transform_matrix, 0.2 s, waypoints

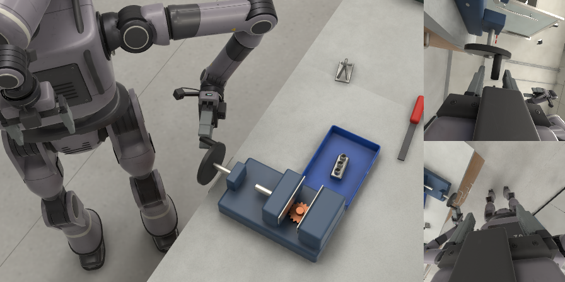R 339 38 445, 0 0 -100, 0 -100 0, 94. L 218 357 90, 94 -32 10, -8 8 99, 42. Camera 1112 306 1507, -53 4 -85, 21 97 -9
right matrix: 1.000 0.000 0.000 0.339 0.000 -1.000 0.001 0.038 0.000 -0.001 -1.000 0.445; gripper: 0.094
left matrix: 0.323 -0.083 0.943 0.218 0.945 0.075 -0.317 0.357 -0.045 0.994 0.103 0.090; gripper: 0.042

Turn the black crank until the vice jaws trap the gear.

right matrix: 1.000 0.000 0.000 0.339 0.000 -1.000 0.001 0.037 0.000 -0.001 -1.000 0.444
left matrix: 0.322 -0.075 0.944 0.195 0.946 0.073 -0.317 0.364 -0.046 0.995 0.094 0.086
